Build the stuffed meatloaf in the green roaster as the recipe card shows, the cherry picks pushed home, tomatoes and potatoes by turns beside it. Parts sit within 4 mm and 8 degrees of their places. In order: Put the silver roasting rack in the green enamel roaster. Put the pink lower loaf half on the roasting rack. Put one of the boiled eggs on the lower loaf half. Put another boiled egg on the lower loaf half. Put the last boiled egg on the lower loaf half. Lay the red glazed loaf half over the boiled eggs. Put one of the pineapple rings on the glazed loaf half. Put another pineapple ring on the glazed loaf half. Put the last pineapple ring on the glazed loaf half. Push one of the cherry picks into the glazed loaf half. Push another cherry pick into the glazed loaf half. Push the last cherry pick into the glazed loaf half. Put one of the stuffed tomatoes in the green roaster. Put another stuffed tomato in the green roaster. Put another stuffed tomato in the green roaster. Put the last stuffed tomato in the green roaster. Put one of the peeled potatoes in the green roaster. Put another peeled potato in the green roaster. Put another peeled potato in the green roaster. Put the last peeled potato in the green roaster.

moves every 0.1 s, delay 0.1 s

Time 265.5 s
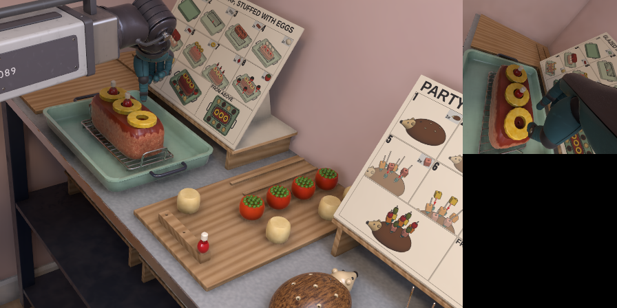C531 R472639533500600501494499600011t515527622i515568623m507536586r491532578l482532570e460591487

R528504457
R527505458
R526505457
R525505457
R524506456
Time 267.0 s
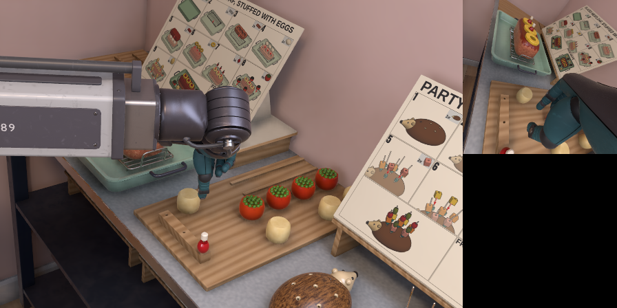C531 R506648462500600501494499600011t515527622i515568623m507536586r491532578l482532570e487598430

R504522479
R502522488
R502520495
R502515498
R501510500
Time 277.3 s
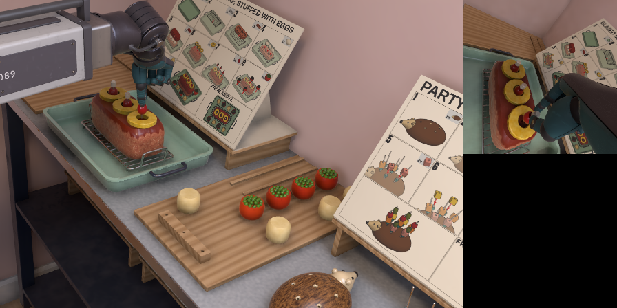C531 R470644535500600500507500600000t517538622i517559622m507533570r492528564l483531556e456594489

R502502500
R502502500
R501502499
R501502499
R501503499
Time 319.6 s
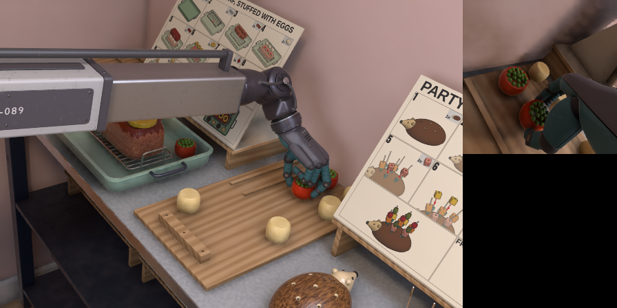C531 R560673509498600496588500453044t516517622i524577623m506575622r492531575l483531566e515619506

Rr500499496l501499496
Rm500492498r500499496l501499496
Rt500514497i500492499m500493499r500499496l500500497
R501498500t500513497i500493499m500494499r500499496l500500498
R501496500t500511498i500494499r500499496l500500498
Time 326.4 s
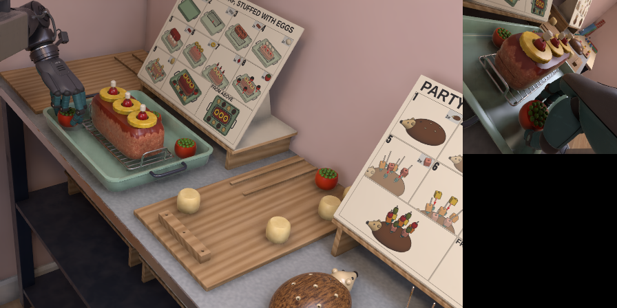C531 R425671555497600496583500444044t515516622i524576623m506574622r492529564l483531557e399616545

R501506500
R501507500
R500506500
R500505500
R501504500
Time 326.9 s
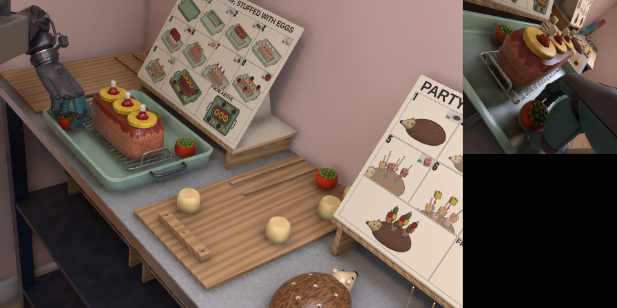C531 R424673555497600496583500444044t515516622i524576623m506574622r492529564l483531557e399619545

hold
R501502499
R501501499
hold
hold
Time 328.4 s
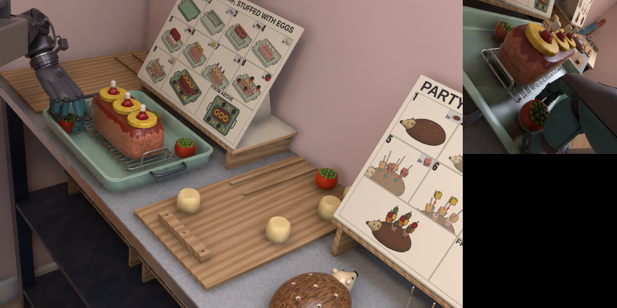C531 R424675555497600496583500444053t515511622i524580623m506579622r492529566l483531558e399620545

Rt500501500l500501508
Rr499501503l500501505
Rt500501500r499501503
Rr499501503l500501502
Rr500501503l500501502
Rl500501502
R501498500r500500502
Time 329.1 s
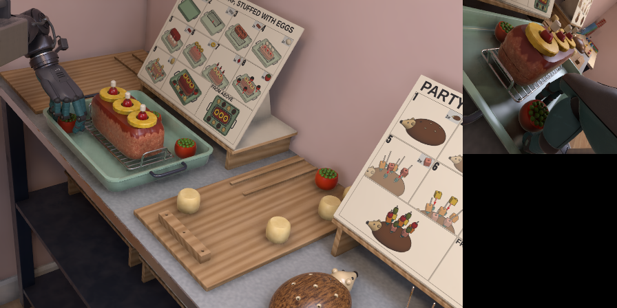C531 R424675555497600496583500444057t515511622i524583623m506583622r491531576l481532568e399620545

R501495500l501500501
R500492500r500500501l501500501
R499490501
R500488500l500500501
R502485499l500500501
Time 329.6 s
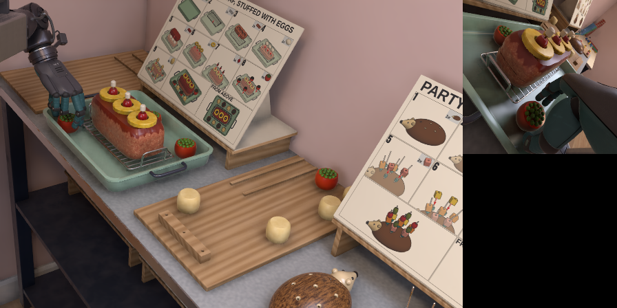C531 R423671556497600496583500444057t515511622i524583623m506583622r492531578l482532570e398617545

R502482499
R501481500
R501481500
R501482500
R502489500
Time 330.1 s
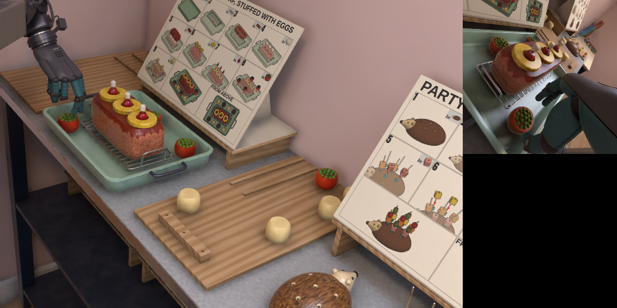C531 R424661556497600496583500444057t515511622i524583623m506583622r491531578l482532570e398610545

hold
hold
R501500500
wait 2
R506493494t500498500i500503500m500503500
R511487487
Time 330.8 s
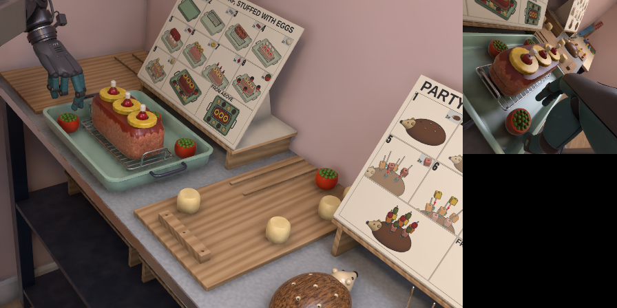C531 R424660556497600496583500444057t515511622i524583623m506583622r492531578l482532570e398607545

R517482480t500498500
R522480475
R528483469
R532487464
R534491462
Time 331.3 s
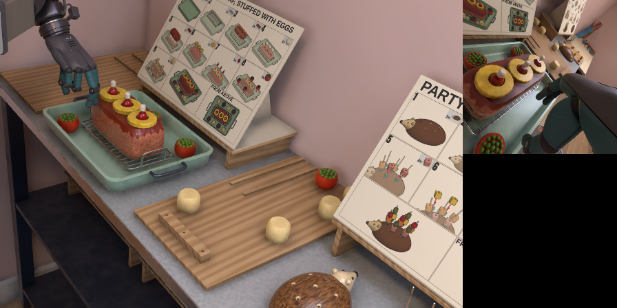C531 R433651545497600496583501444063t515509622i524586623m507586622r491531578l482532570e406600535

R535493461
R535495461
R536496462
R537496463
R539496465
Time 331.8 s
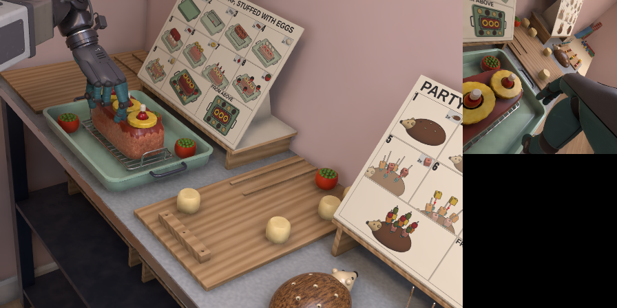C531 R454647523496600496583501444063t515509622i524586623m507586622r491531578l482532570e421597516

R541497467499499499500
R543499469500497499500
R544500471500497499500
R545500473500497499500
R547501474500497499500
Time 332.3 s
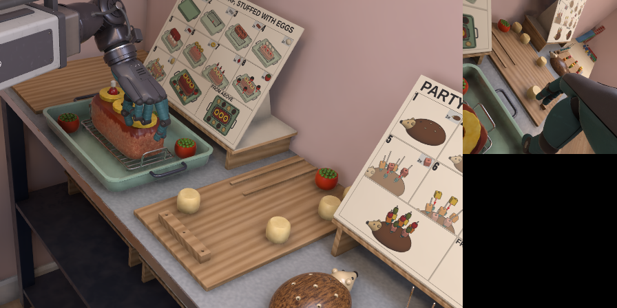C531 R477646507496600496585501447063t515509622i524586623m507586622r491531578l482532570e438596501

R548501474500497499500
R548501475499497499500
R548501475499497499500
R548501476500497499500
R548501478500497499500
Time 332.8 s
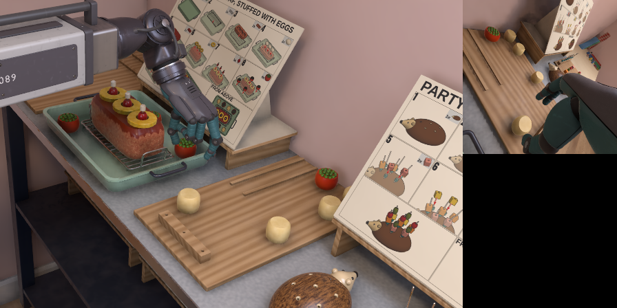C531 R502646494497600495588501452063t515509622i524586623m507586622r491531578l482532570e458596490

R550502484500497499500
R552502490500497499500
R553503498500497499500
R553504506500496499500
R552505514500496499500
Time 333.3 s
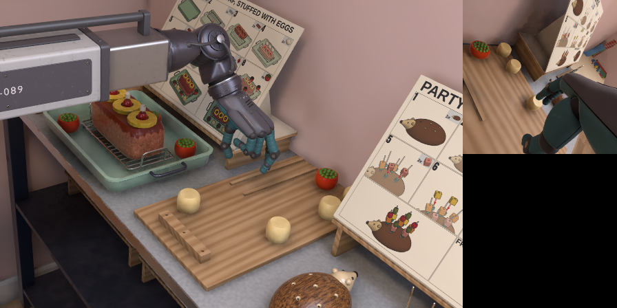C531 R528647490497600495590501457063t515509622i524586623m507586622r491531578l482532570e481597485

R550505520500496499500
R549506524500497499500
R547507527500497499500
R545507527501497499500
R542506526501497500500
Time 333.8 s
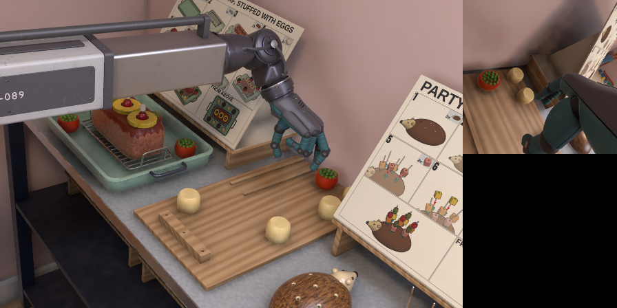C531 R551650500498600494592500462063t515509622i524586623m507586622r491531578l482532570e505599496

R537505525500496500500
R533505525500496499500
R528509525501496499500
R524513524501496499500
R517519519
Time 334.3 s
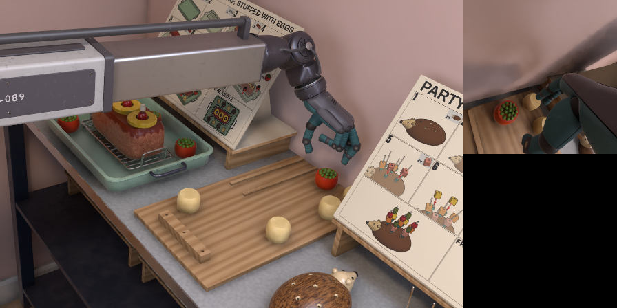C531 R571654515498600495595500469063t515509622i524586623m507586622r491531578l482532570e523602508

R510523513
R505524507
R501524503500499500500
R500520501
R500517500
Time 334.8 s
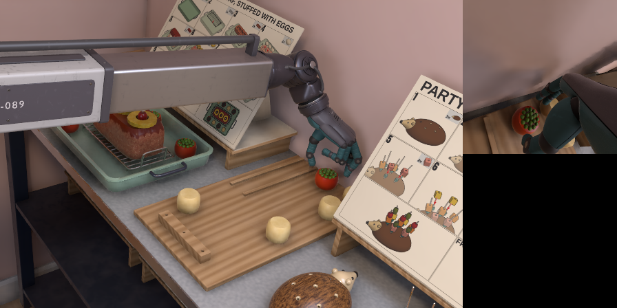C531 R574666521498600495596500471063t515509622i524586623m507586622r491531578l482532570e527612513

R500514500
R501511500
R501508500
R500505499
R500503499
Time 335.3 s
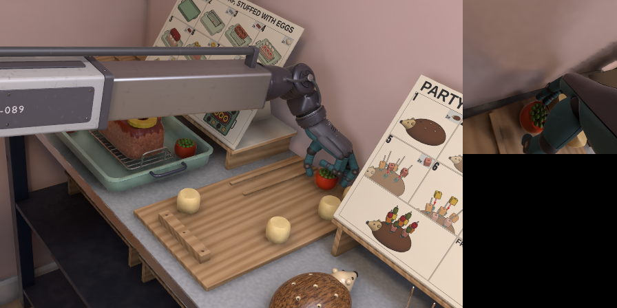C531 R574672521499600495596500471063t515509622i524586623m507586622r491531578l482532570e527618513

hold
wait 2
Rt500503500i500496500m500497500
Rt500507500i500494500m500493500
Rt500510500m500490500
Rt500508500i500494500m500495500
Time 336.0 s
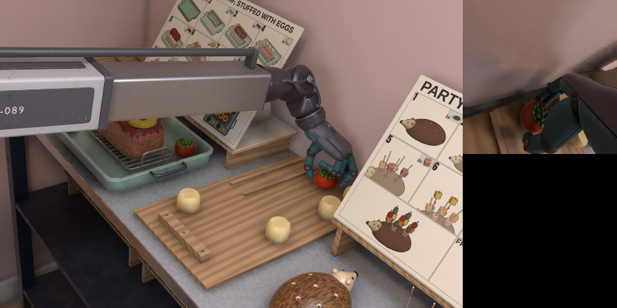C531 R574673521499600495596500471053t515513622i524582623m506581622r491531578l482532570e527619513

Rt500499500i500495500m500496500
Ri499499500m500499500
Rt501505499i499497500m500495499r500499497l501500498
Rt501514497i499493499m500493498r500499496l502499496
Rt501515497i499492499m500492498r500499496
Rt501517497i499489499m499489498r500499496l502499496
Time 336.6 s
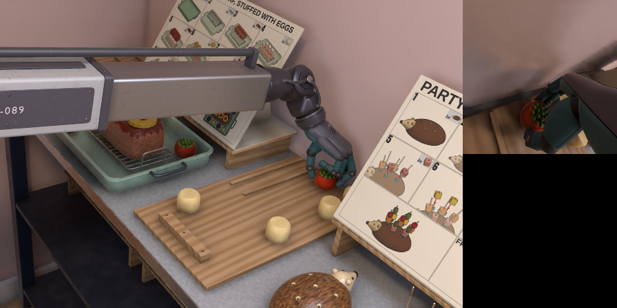C531 R574673521498600495596500471045t515517622i523577623m507576622r492531576l482532568e527619513

Rr500499496l501499496
Rr500499496l501499496
Rt501518496m500491498r500499496l501500496
R500499500t501516497i500491499m500492498r500499496l501500497
R500498500t501515497i500492499r500499496l501500497
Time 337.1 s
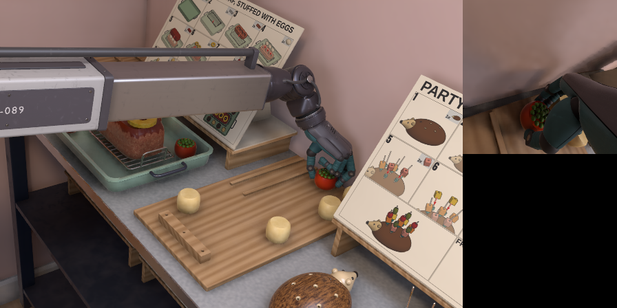C531 R574673521499600495596500471044t515516622i523576623m506574623r492529571l483530562e527619513

R500496500t500514497m500493498r500499496l500500498
R500495499t500513497i499493499r500500496
R500494499t500513498m500494499l500501499
R500493499t501513498r500500497
R500492500t501514498m500493499r500500497
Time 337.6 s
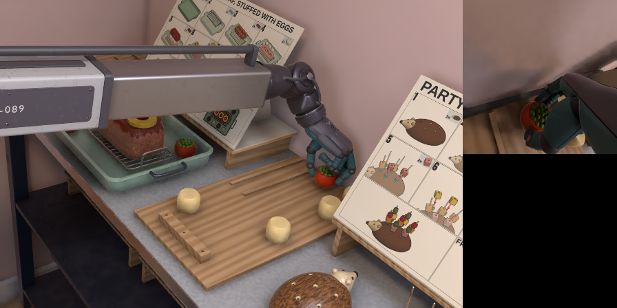C531 R574671521499600495596500471044t514516622i524575623m506574623r492528566l483531557e527617513

R500491500m500493498
R500492500
hold
hold
R501499500
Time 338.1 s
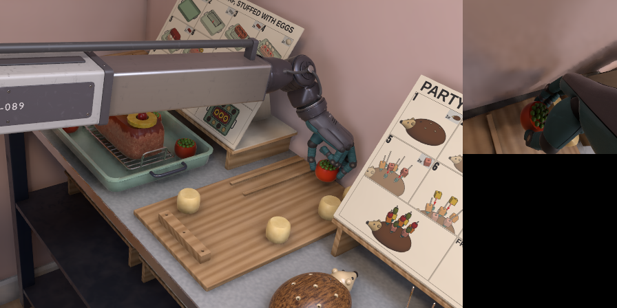C531 R574667521499600495596500471044t514516622i524575623m506574623r492528564l483531557e527614513

hold
hold
R498494497
R496486494
R493478491
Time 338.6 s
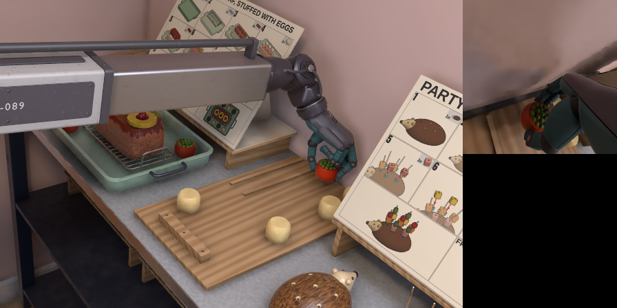C531 R574667521498600495596500471044t514516622i524575623m506574623r492528564l483531557e526613513

R489473488
R480475482500502500500
R472482477500503500500
R467489475500504500500
R466493475500504501500
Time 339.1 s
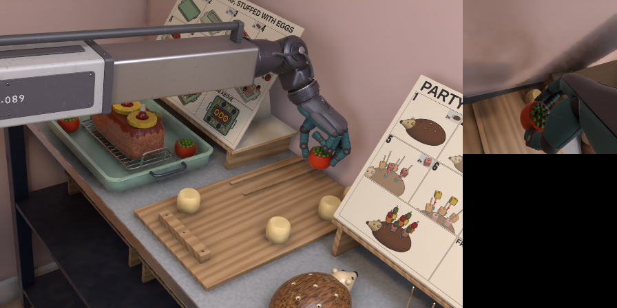C531 R565655513499600495595500469044t514516622i524575623m506574623r492528564l483531557e518603506

R464496475500504501500
R462496474500504500500
R461496475500503500500
R461495476499503501500
R459496479499504501500
